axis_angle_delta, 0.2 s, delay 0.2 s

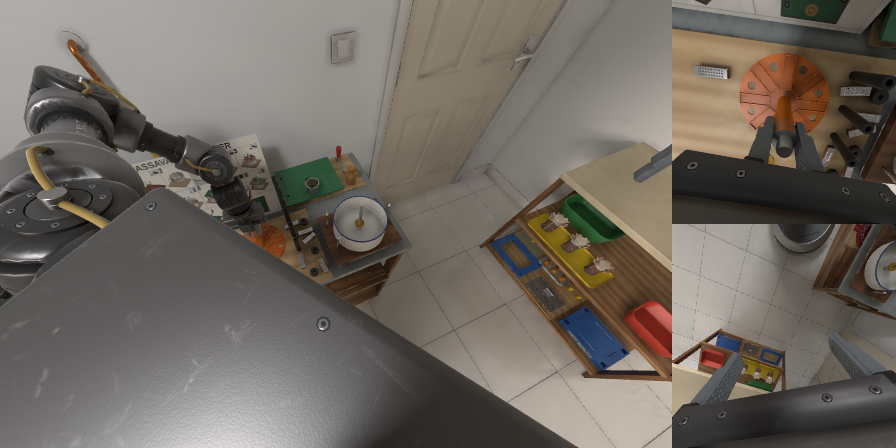R 577 -290 537, 0 0 -100, 0 100 0, 110. L 290 471 114, 0 0 -100, 74 -67 0, 25. Base. Head 32 59. Camera 107 36 814, 43 27 -86, 53 -85 0

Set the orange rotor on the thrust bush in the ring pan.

left position: 0.0 0.0 2.1; rotation: -0.17 -0.98 -0.08 0.1; gripper: 1.6
base: 0.0 0.0 0.0
head: -0.1 0.0
